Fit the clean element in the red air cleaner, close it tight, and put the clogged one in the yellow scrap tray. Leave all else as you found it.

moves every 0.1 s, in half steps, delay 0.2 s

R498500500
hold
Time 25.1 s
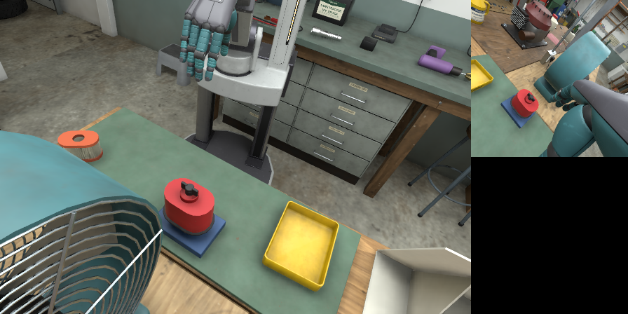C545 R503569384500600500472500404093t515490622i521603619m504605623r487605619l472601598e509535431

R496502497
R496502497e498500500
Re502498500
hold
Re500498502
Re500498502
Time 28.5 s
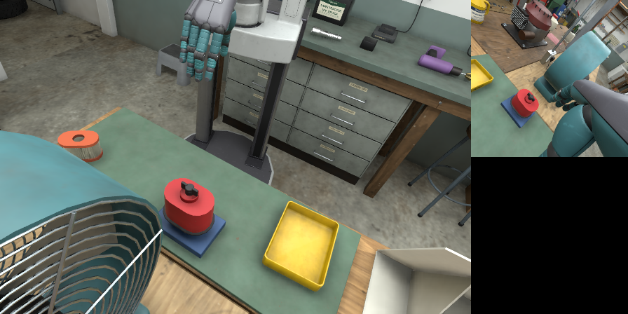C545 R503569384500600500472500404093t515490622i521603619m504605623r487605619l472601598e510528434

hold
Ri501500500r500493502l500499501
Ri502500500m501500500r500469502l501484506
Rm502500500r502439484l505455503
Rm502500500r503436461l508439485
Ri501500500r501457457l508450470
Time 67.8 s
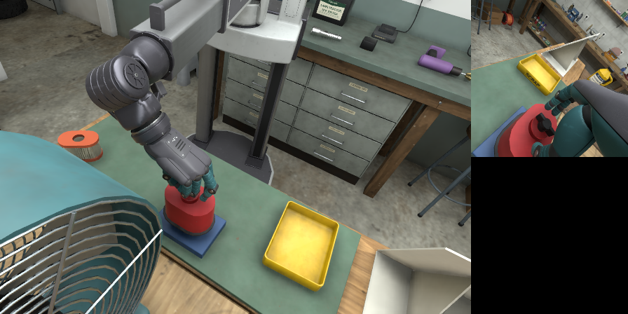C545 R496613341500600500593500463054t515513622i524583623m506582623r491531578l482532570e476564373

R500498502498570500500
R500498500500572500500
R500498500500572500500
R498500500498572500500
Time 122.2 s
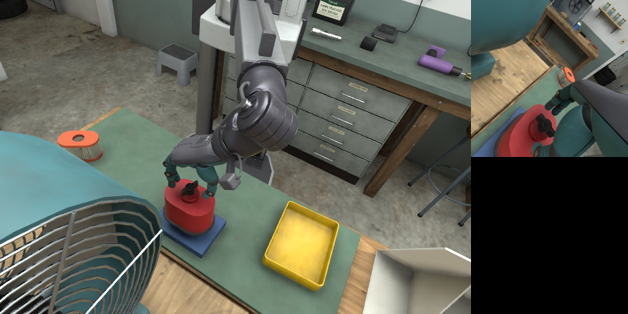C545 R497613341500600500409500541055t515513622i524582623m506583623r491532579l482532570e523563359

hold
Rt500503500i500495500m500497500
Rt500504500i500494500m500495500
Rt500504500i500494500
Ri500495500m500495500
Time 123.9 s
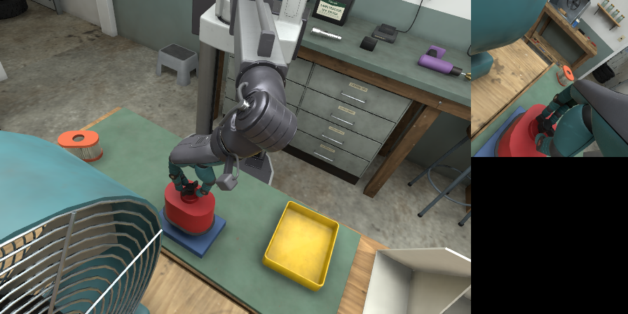C545 R497613341500600500409500541021t515527622i523565623m506562623r491532579l482532570e522563358

Rt500505500i500496500m500495500
Rt500505500i500496499m500500499
Rt500502500i500496499m500501499
Rt500500499
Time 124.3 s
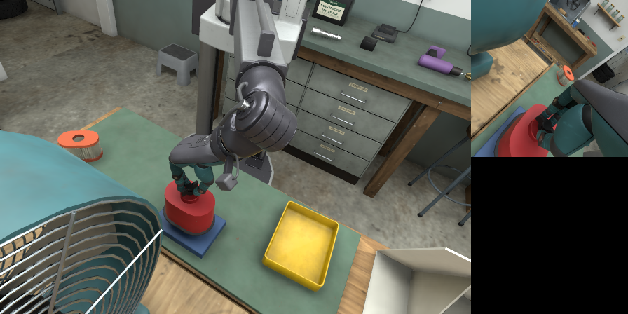C545 R496613341500600500409500541013t515532622i524561623m506559624r491532579l482532570e522563358

Rt500506498i500501500m500495499r500499499
Rt501514495i499497499m500492497r500499496l501499497
Rt502521492i498493498m499489496l501499496
Rt502518493r500499496l502499496
R498498500t501514495i499495499m499492497r500499496l502499496
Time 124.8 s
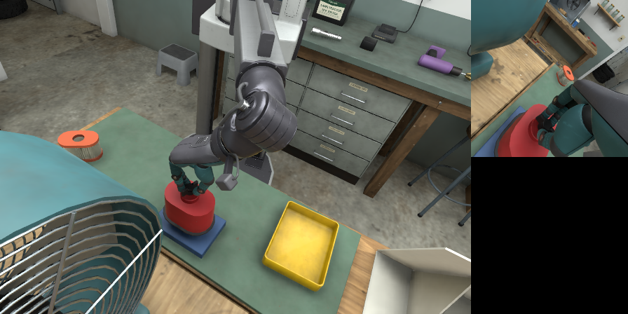C545 R497613341500600500409500541011t516534622i523560622m507558623r491531577l482532569e523563358

Rt501513495r500499496l501500496
Rr500499496l501499496
Ri499494499r500499496l501499496
Rt501514495m500492496r500499496l501500496
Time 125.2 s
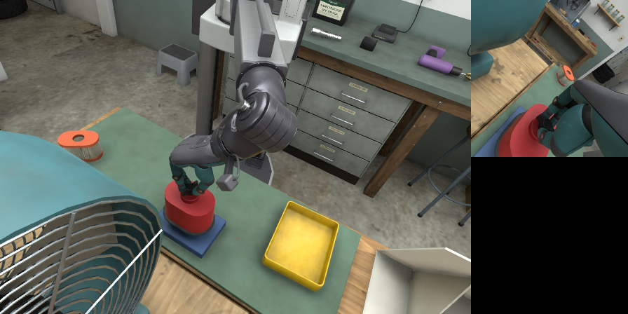C545 R497613341500600500409500541010t516534622i523560622m506558623r492530573l483531563e523563358

R498498500500496500500m500491496r500499496
R498498500500488500500t501515494i499494498r500499496
R498498500500478500500r500500496l500500498
R498498502500470500500i499493498r500500496
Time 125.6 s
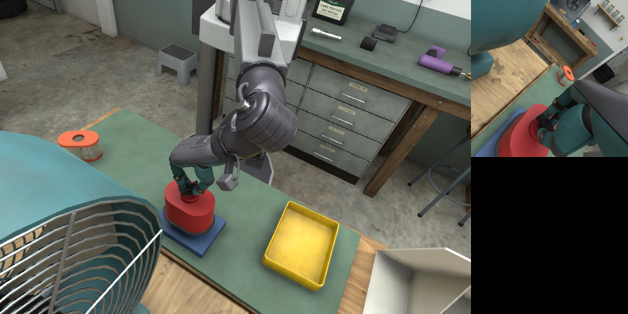C545 R497613341500600500408500539010t516534622i523560622m506558623r492529569l484531559e523563359

R498498502500464500500t500513496i500494499m500492497
R498498502500462500500
R498498502500462500500t499514495r500500497
R498498502498462500500t499513495
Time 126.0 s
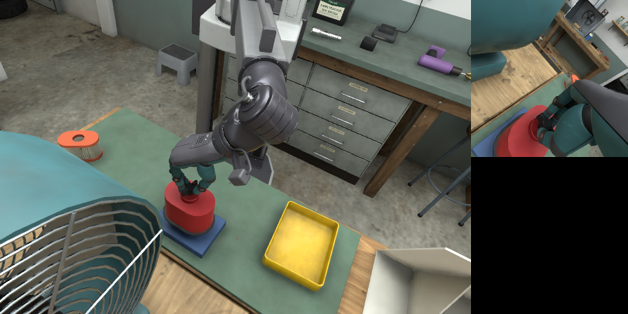C545 R497613341500600500402500517010t516534622i523560622m506558623r492528566l484531556e524563366

R498498502498462500500t499516494m499492496
R498498502500462500500t500518493i498493498m499490495
R498498502500462500500t500520492i498492498
R498498502500460500500t500519492
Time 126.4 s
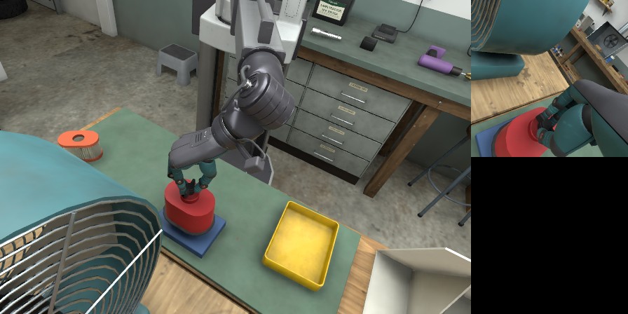C545 R497613342500600500401500490009t516534622i524560622m506557623r492528565l484531556e523563374

R496496501498460500500i499491497
R496496501498462498500
R496496501500462498500
R496496501500462500500
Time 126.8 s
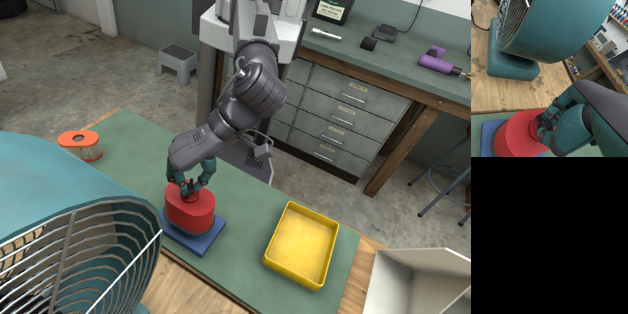C545 R497613342500600500407500462009t516534622i523560622m506557623r492528565l484531556e520563381

R496496501498462500500
R496496501498462498500
R496496501500462498500
R498496502500462500500
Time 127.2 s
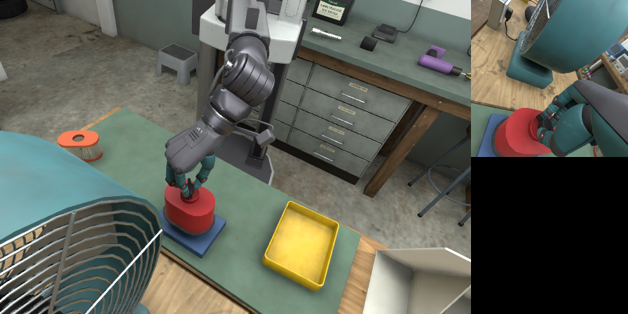C545 R496613342500600500419500441009t516535622i524560622m506557623r492528565l484531556e517563386

R496496501498462500500
R496496499498462498500t499518493m500490495
R496496499500462498500
R496496499500462500500
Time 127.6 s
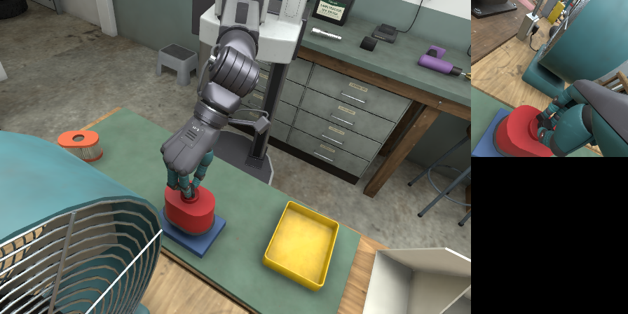C545 R496613342500600500441500419009t516535622i524560622m506557623r492528565l484531556e510563392

R498496502498462500500
R498496502498462498500
R498496500500462498500
R498494500500462498500
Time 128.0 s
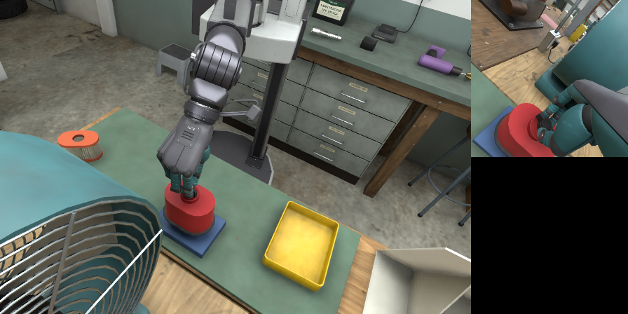C545 R496613342499600500466500406009t516535622i524560622m507557623r492528565l484531556e504563394

R498494500500460498500
R496494501500460500500
R498494502500462500500
R498494500500462498500
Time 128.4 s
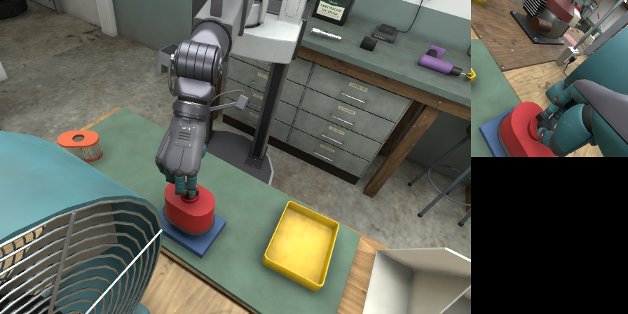C545 R496613341500600500493500400009t516535622i524560622m507557623r492528565l484531556e497563394

R498494500500462498500
R498494500498462498500
R498494502500462498500
R498494500500462500500
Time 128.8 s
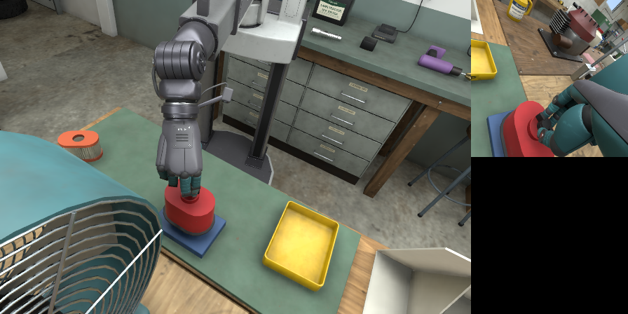C545 R496613341500600500521500402009t516535622i524561622m507557623r492528565l484531556e491563392

R498494500500462500500
R498494502500462498500
R498494502500462498500
R498494502500462500500
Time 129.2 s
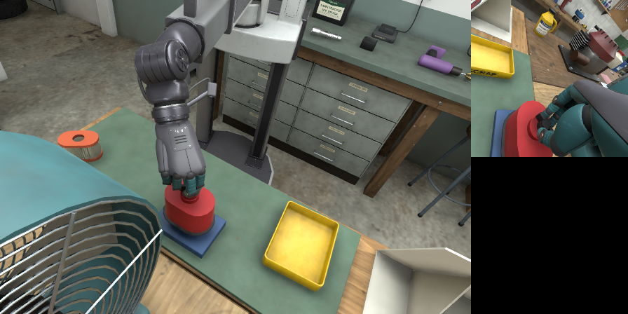C545 R496613341500600500547500412009t516535622i524561622m507557623r492528565l484531556e485563388

R498494502500462500500
R498494502500462498500
R498492502500462498500
R498492502500462500500
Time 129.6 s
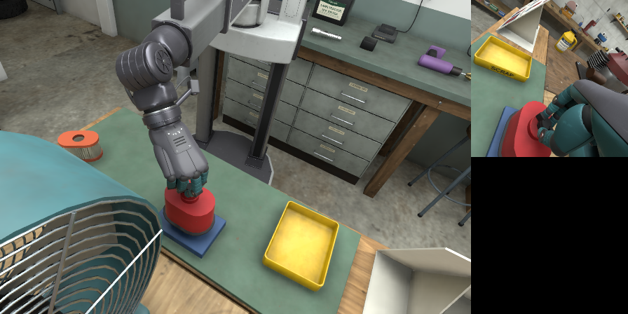C545 R496613341500600500569500428009t516535622i524561622m507557623r492528565l484531556e480563382

R498494502500462500500t499517492m498488494
R498494502502462500500
R498492502502466500500
R498494500500472498500
